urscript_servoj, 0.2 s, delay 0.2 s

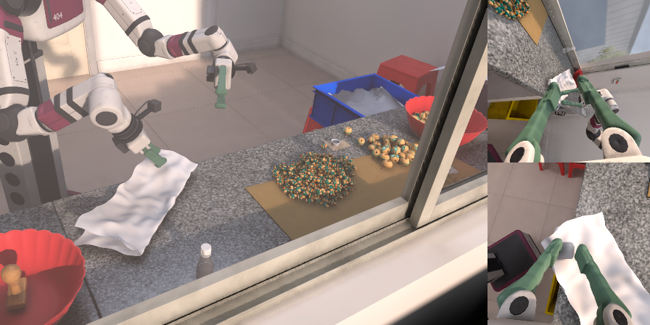R joints 14 30 111 58 -93 -19, 467 -248 804, 31 50 -81, 70 -70 -16, 24. L joints 41 -2 73 70 -71 29, 576 -59 899, 22 -95 -21, 5 -20 98, 30. Torso joints 690. Camera 845 -1125 1433, -15 82 -56, 97 23 8
servoj([0.2369, 0.5150, 1.9431, 1.0041, -1.6157, -0.3258]) # right
rq_move(193) # right
servoj([0.7215, -0.0339, 1.2807, 1.2287, -1.2380, 0.5090]) # left
rq_move(179) # left
set_torso([0.690])

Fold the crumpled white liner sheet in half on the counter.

servoj([0.2692, 0.5402, 1.9988, 0.9181, -1.7092, -0.3998]) # right
rq_move(85) # right
servoj([0.7209, -0.0339, 1.2815, 1.2279, -1.2380, 0.5095]) # left
